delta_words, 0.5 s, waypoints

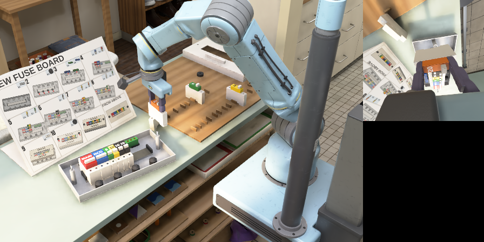R -96 783 1172, 0 100 1, 59 0 -81, 43. Base. Camera 948, -1 59 81, 100 1 0

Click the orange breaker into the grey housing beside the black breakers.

R left 80 down 12 near 70 cw 3 close 9 B500500500
